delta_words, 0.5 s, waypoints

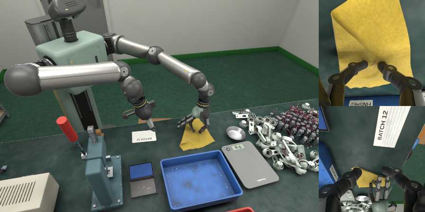R -34 619 583, 29 95 10, -33 0 94, 36, tips 0 -28 144, 23 102 129, 0 26 147, -23 102 129. L 208 739 655, -10 96 -27, 98 5 -19, 17, tips 0 20 145, 23 -102 129, 0 -15 147, -23 -103 129. Camera 759, 0 65 76, 100 0 0

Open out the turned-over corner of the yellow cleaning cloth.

R right 0 open 1t500500500i500500500m500500500r500500500 L right 4 down 3 near 1 tipaway 0 close 16t500492500i500501500m500509500r500500500
